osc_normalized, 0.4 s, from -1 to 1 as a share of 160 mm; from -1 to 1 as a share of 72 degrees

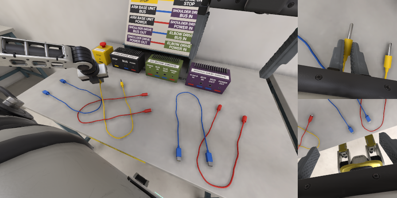R 341 10 318, 0 0 -100, 0 -100 0, 110. L 380 482 51, 37 37 -85, 70 -71 0, 13. Base. Head 30 49. Camera 108 39 426, 57 33 -75, 50 -87 0

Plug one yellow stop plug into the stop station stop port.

[0.000, 0.000, 0.000, 0.000, 0.000, 0.000, -1.00, 0.215, 0.427, 0.215, 0.000, 0.002, -0.212, 1.00, 0.000, 0.000, 0.000, 0.000, 0.000]
